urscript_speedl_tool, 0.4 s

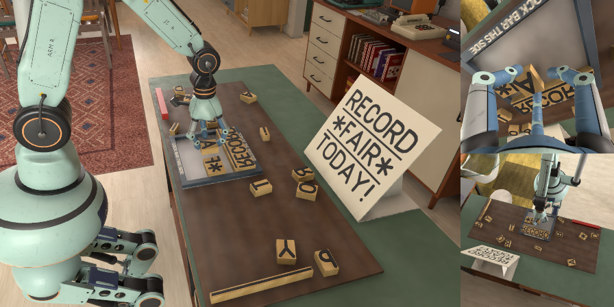R -67 570 832, 0 100 0, 69 0 72, 49, tips 0 -35 146, 23 13 144, -31 18 147. Base. Camera 1435, 0 60 80, 100 0 0

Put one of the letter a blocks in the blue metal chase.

speedl(in_tool([-0.002, 0.000, 0.062, 0.01, -0.02, -0.02]), a=5)
rq_move(195)
set_thumb([0.000, 0.000, 0.000])
set_index([0.000, 0.000, 0.000])
set_middle([-0.003, 0.001, 0.000])
set_base([0.000, 0.000, 0.000])
